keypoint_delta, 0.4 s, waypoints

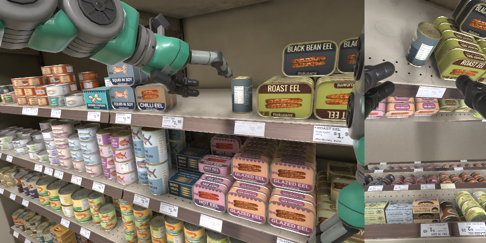R 235 313 239, 0 100 0, -87 0 49, 126, tips 0 -75 146, 12 74 147, -12 74 147. L 47 40 442, 70 42 59, 72 -34 -61, 65, tips 0 41 145, 12 -40 147, -12 -41 147. Camera 1474, -2 26 97, 100 8 0

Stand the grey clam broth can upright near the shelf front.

done
